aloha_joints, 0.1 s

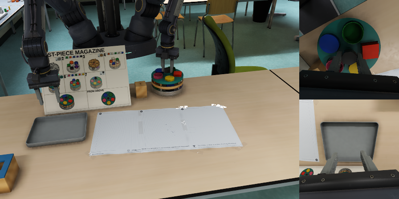R joints 7 48 -9 78 -16 51 -4, 553 -319 172, 0 0 -100, 1 -100 0, 55. L joints 21 36 9 135 -80 25 -151, 305 245 117, 0 0 -100, 57 82 0, 35. Torso joints 580. Base. Camera 1516 -111 722, -83 17 -53, 22 97 -3
[0.364, 0.626, 0.149, 2.350, -1.403, 0.435, -2.633, 0.32, 0.120, 0.839, -0.165, 1.361, -0.278, 0.888, -0.068, 0.50, 0.580, 0.000, 0.000, 0.000]

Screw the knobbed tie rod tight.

[0.365, 0.623, 0.148, 2.353, -1.401, 0.435, -2.630, 0.44, 0.120, 0.838, -0.165, 1.361, -0.278, 0.887, -0.067, 0.50, 0.580, 0.000, 0.000, 0.000]
